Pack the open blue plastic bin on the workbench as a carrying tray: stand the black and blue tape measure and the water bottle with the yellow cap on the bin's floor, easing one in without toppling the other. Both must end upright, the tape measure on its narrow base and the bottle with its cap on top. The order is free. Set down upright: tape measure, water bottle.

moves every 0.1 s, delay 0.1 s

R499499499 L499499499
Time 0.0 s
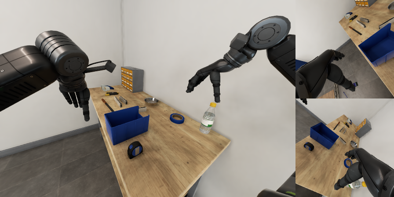C523 R557532345499600500444500583096t515488623i521606624m504606625r487607622l472604602e618533290 L444551334499600501557501418096t515512623i521394624m504394625r487393622l472396602e412537259

hold
Ri501500500r500489501l500498501
Ri502500500m501500500r500458494l502476507
Ri502500500m502500500r502437467l506446496
Rr503450448l507439468
Rl505462455
Rl501489465
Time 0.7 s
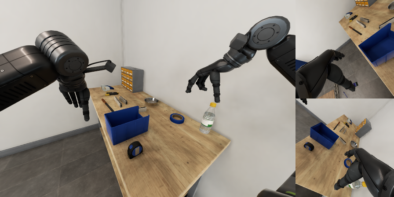C523 R557532345499600500444500583096t515488623i523605624m506606625r489543590l477549597e618533290 L444551334499600501557501418096t515512623i521394624m504394625r487393622l472396602e412537259

Rl500501487
Rr500501495l501500495
R494502498l501501496
R486508497i500498501l500501497
R475517496t500501500i500496501m500499500
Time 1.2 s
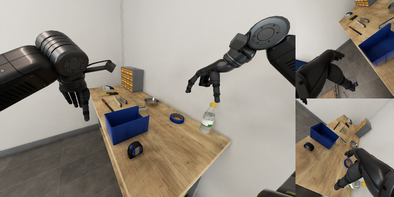C523 R556532345499600500444500583096t515488623i523606624m506606625r490540567l479538561e618533290 L444551334499600501557501418096t515512623i521394624m504394625r487393622l472396602e412537259

R465525496t500510503i500492502m500495501r500500498l500500499
R458530496500499500500t500502501i501497500m500497500r499500500l501500500
R453532495t500505501i501498500m500496500r500500501l501500500
R453533495t500503500i500497500m500496500r500500501
R452534494t500505500i500496500m500495500
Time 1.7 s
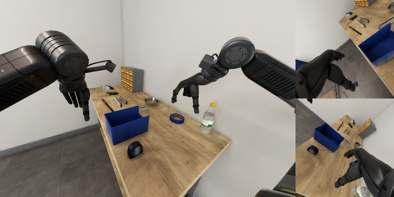C523 R539545343500600499444500583093t515492624i524599626m506602626r490540566l479539559e616530292 L444551334499600501557501418096t515512623i521394624m504394625r487393622l472396602e412537259

R453535494t500508500i500496500m500496500
R454534494501499501500t500507500i500497500m501495500
R454534496t500505499i500496500m501491500
R452535497t500490499i500496500m500495500
R452535496i500491500m500495500
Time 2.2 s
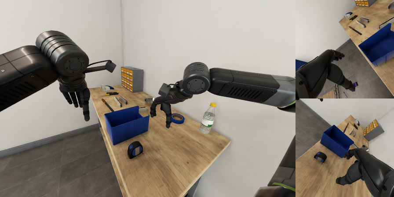C523 R516563341500600500443500582075t515503625i524593626m507593626r490540566l479539560e605517297 L444551334499600501557501418096t515512623i521394624m504394625r487393622l472396602e412537259

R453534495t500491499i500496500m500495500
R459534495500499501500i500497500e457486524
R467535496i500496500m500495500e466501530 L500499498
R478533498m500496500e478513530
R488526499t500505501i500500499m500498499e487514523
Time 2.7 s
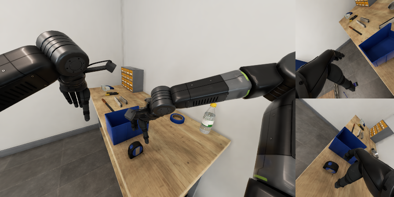C523 R495581339500600499442501582079t515492624i524585626m506586626r490540566l479539560e584507308 L444551334499600501557501418096t515512623i521394624m504394625r487393622l472396602e413537259

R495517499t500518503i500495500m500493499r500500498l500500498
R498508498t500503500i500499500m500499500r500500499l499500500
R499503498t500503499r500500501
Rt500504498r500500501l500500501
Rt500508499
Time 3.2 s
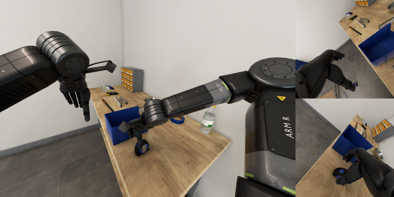C523 R491590339499600499442500582067t515500625i524581626m506581625r490540566l478539559e579510314 L444551334499600501557501418096t515512623i521394624m504394625r487393622l472396602e412537259

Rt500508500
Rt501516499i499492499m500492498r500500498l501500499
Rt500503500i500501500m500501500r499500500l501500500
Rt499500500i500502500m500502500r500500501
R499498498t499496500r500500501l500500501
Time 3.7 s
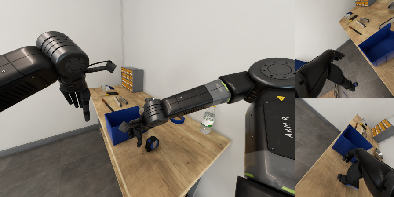C523 R491590339499600499442500582047t516516624i523578625m506578624r490540565l479539559e579511314 L444551334499600501557501418096t515512623i521394624m504394625r487393622l472396602e412537259

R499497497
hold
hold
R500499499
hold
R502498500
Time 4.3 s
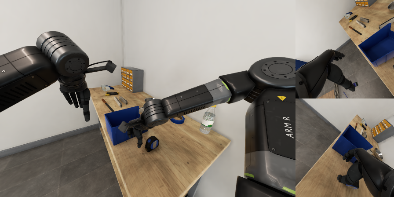C523 R491590339499600500442500582055t515512624i523582625m507582625r490540566l479539560e579510314 L444551334499600501557501418096t515512623i521394624m504394625r487393622l472396602e412537259

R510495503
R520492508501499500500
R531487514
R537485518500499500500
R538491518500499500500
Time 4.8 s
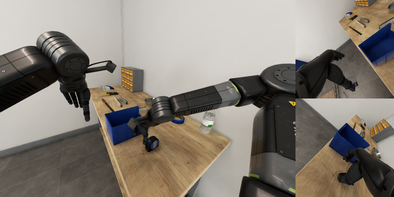C523 R499587343499600500441499581055t515512624i523582625m507582625r490540566l479539560e589515312 L445551334499600501557501418096t515512623i521394624m504394625r487393622l472396602e413537259

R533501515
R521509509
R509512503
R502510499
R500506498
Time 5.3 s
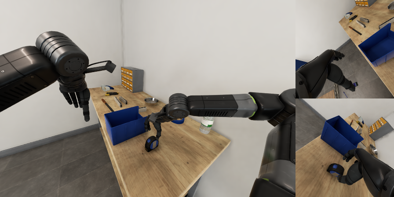C523 R512588349499600500441499580055t515512624i523582625m507582625r490540566l479539560e602527309 L444551334499600501557501418096t515512623i521394624m504394625r487393622l472396602e412537259

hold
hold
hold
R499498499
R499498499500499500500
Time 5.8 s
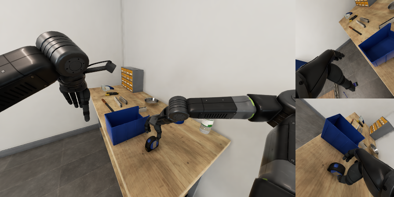C523 R512590349499600500441499581055t515512624i523582625m507582625r490540566l479539560e603528309 L444551334499600501557501418096t515512623i521394624m504394625r487393622l472396602e412537259

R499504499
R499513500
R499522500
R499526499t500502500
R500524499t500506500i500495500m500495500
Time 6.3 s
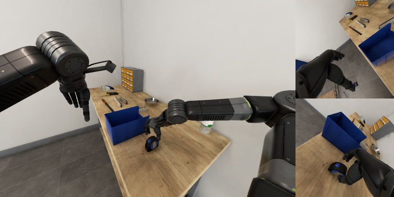C523 R512595350499600500440500580055t515512624i523582625m507582625r490540566l479539560e602529311 L444551334499600501557501418096t515512623i521394624m504394625r487393622l472396602e412537259

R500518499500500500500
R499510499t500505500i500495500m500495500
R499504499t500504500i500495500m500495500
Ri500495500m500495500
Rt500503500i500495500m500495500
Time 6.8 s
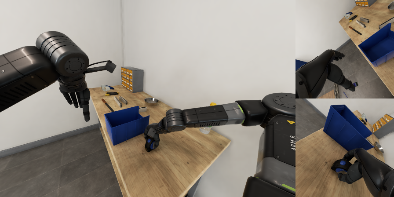C523 R512604350499600500440500580043t515518624i523576625m506576625r490540566l479539560e601532313 L444551334499600501557501418096t515512623i521394624m504394625r487393622l472396602e412537259

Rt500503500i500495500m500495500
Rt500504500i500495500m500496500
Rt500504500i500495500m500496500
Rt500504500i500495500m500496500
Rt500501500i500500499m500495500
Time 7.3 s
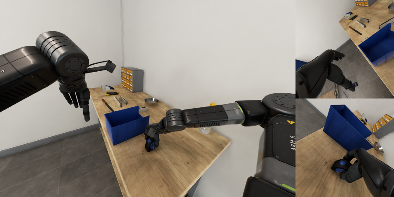C523 R512604350499600500440500580031t515523624i524568626m506569625r490540566l479539560e601532313 L444551334499600501557501418096t515512623i521394624m504394625r487393622l472396602e412537259

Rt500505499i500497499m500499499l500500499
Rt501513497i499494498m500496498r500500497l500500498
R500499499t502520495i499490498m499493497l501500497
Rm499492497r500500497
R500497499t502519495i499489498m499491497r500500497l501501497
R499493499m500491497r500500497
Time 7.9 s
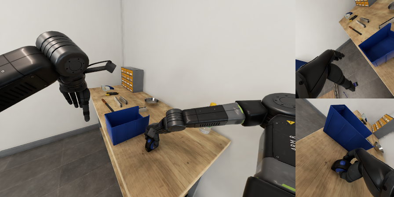C523 R512604350499600500440500580027t515525624i524567625m506567625r490540563l479539557e601532314 L444551334499600501557501418096t515512623i521394624m504394625r487393622l472396602e412537259

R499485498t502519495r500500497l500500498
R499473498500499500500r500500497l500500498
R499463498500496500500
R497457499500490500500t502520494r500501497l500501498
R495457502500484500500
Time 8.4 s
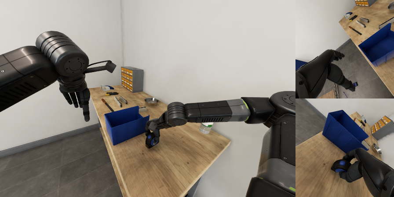C523 R512595350499600499438500579027t515525624i524566626m507567625r490540559l479540554e602529311 L444551334499600501557501418096t515512623i521394624m504394625r487393622l472396602e412537259

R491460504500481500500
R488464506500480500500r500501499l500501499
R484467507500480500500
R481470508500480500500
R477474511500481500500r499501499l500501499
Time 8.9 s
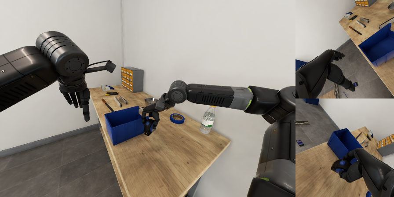C523 R507576353499600499417500556027t515525624i524567626m507567625r490541557l478541552e600525310 L444551334499600501557501418096t515512623i521394624m504394625r487393622l472396602e412537259

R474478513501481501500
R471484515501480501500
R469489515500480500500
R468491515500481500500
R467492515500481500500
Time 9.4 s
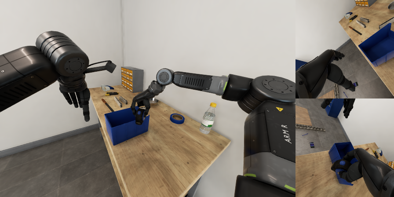C523 R493567360500600499403500525027t515525624i524567626m507567625r490542556l478542551e585521319 L444551334499600501557501418096t515512623i521394624m504394625r487393622l472396602e412537259

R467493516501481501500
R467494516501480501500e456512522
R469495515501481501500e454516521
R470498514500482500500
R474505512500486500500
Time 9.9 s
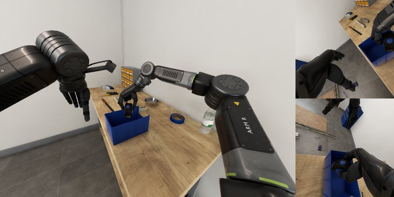C523 R477564368500600499400500491027t515525624i524567626m507567625r490542556l478542551e563524329 L445551333499600501557501418096t515512623i521394624m504394625r487393622l472396602e413537258

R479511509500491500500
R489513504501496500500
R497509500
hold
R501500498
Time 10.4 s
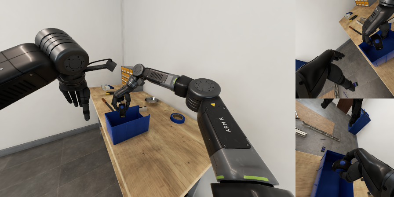C523 R469569372500600499403500476026t515525624i524567626m507567625r490542556l478542551e551528332 L445550333499600501557501418096t515512623i521394624m504394625r487393622l472396602e413536258

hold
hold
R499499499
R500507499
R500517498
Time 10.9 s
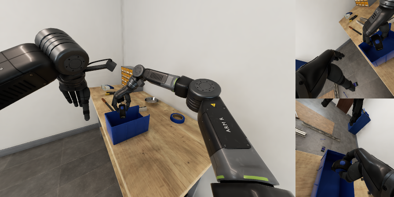C523 R469570372500600499403500476026t515525624i524567626m507567625r490542556l478542551e551529333 L445550333499600501557501418096t515512623i521394624m504394625r487393622l472396602e413536258

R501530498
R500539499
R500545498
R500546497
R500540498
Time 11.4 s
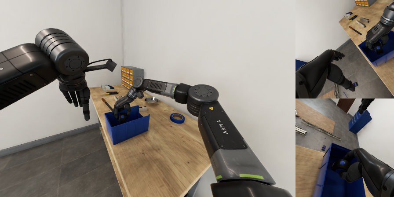C523 R469586372500600499403500476026t515525624i524567626m507567625r490542556l478542551e553535335 L445550333499600501557501418096t515512623i521394624m504394625r487393622l472396602e413536258

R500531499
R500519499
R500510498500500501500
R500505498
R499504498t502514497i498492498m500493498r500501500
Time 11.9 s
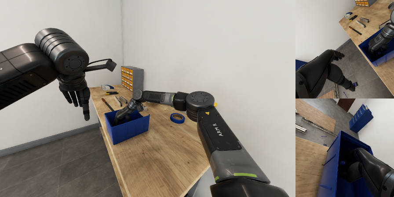C523 R469601372500600499403500476026t515525624i524567626m507567625r490542556l478542551e554542337 L445550333499600501557501418096t515512623i521394624m504394625r487393622l472396602e413536258

Rt500505499i499497499m500498499
R499502499t500499500i500501500m500501500r500499500
Ri501502500m500502500r500499500
R500501499t500499500i501503500m500502500
Rt500499500i500503500m500503500
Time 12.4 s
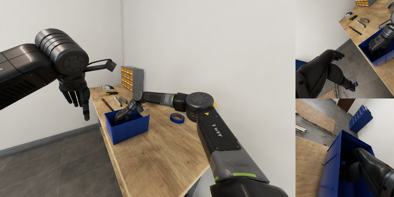C523 R468602373499600499403499476030t515523624i524568626m507568625r490542556l478542551e554542337 L445550333499600501557501418096t515512623i521394624m504394625r487393622l472396602e413536258

Rt500495500i500507500m500506500r500500501l500499501
Rt500489500i500511500m500511500r500499504l501497503
Rt500489500i500511500m500511500r500499507l501497504
Rt500494500r500499506l501499505
Rr500500504l500500503
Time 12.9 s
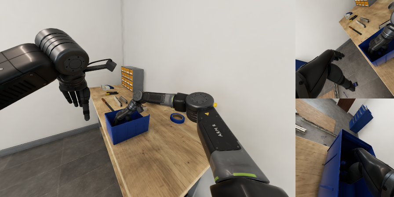C523 R469602372499600499403499476051t515513624i524579626m507579625r490541560l478539554e554542337 L445550333499600501557501418096t515512623i521394624m504394625r487393622l472396602e413536258

Rr500500502l500500502
R500492498r500500502l500500502
R500481498r500500502
R499466499r500500502l500500502
R499452500
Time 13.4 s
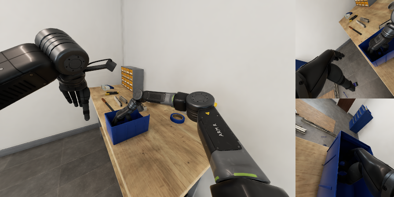C523 R469600372499600499403499476056t515511624i524582626m507582625r490540565l478539558e554541337 L445550333499600501557501418096t515512623i521394624m504394625r487393622l472396602e413536258

R507445500
R520445499500502499500l501500501
R534454500501507500500
R546465503502511500500
R554475505502514500500
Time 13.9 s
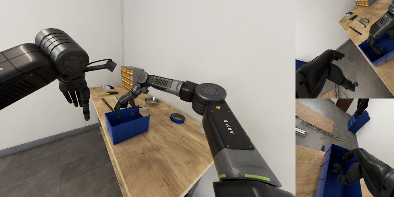C523 R476575373500600500402499480056t515511624i524582626m507582625r490540566l479539560e560531333 L445550333499600501557501418096t515512623i521394624m504394625r487393622l472396602e413536258

R557481504501516500500
R557484503501516500500
R557485503502516499500
R557485504502516499500
R558484505502517499500
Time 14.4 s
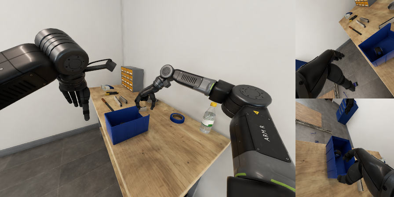C523 R504566376499600503400499507056t515511624i524582626m507582625r490540566l479539560e584530325 L445550333499600501557501418096t515512623i521394624m504394625r487393622l472396602e412536258

R559484505502516499500
R558484505502516499500
R558484505502516499500
R557483505501517498500
R556483505501516498500
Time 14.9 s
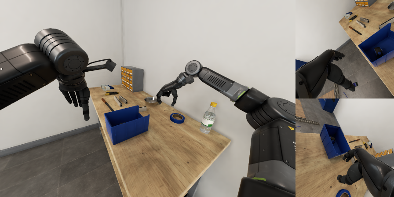C523 R534559380501600506406499535056t515511624i524582626m507582625r490540566l479539560e602538315 L444550333499600501557501418096t515512623i521394624m504394625r487393622l472396602e412536258

R555483504502516498500
R557484504502516498500
R558483504502517498500
R559482505501517498500
R557481504501516498500
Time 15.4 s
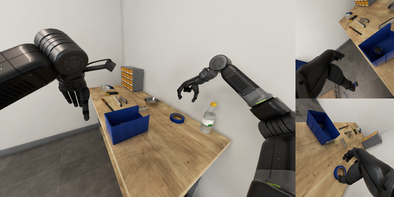C523 R563551384505600508420499560056t515511624i524582626m507582625r490540566l479539560e610545310 L444550333499600501557501418096t515512623i521394624m504394625r487393622l472396602e412536258

R557481504501516497500
R557482504502516497500
R556487505502514497500
R554493505501510498500
R543502503500506498500
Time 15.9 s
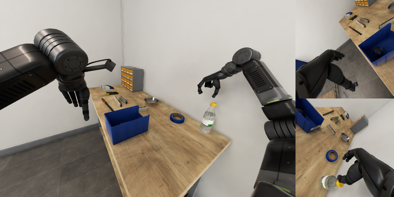C523 R592544387509599508440499580056t515511624i524582626m507582625r490540566l479539560e611545308 L444550333499600501557501418096t515512623i521394624m504394625r487393622l472396602e412536258

R525511501
R510514500
R502510499
R500503499
R499500498
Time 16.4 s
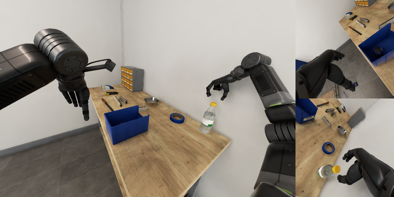C523 R604549388511599508444500583056t515511624i524582626m507582625r490540566l479539560e612549307 L444550333499600501557501418096t515512623i521394624m504394625r487393622l472396602e412536258

hold
hold
hold
R500505499
R500513499
R500519499500501501500
